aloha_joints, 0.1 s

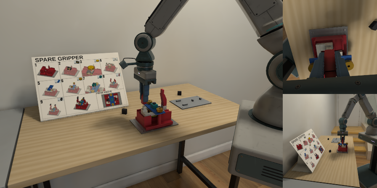R joints 11 31 16 114 -14 36 -40, 521 20 127, 1 1 -100, 81 -58 0, 19. Torso joints 552. Base. Camera 172 670 415, 46 -82 -34, -87 -49 1
[0.191, 0.544, 0.287, 1.986, -0.237, 0.637, -0.700, 0.17, 0.552, 0.000, 0.000, 0.000]

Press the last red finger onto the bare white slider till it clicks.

[0.190, 0.543, 0.287, 1.987, -0.238, 0.637, -0.700, 0.00, 0.552, 0.000, 0.000, 0.000]
